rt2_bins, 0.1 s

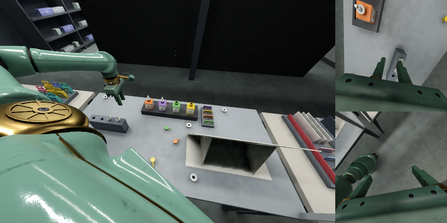R 199 -583 439, 0 0 -100, 0 -100 0, 110. L 292 527 215, 0 0 -100, -83 -56 0, 32. Base. Head 39 49. Camera 106 50 634, 51 42 -75, 63 -77 0

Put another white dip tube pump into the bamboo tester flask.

0 128 128 128 128 128 128 0 114 135 129 128 128 129 181 128 128 128 128 128
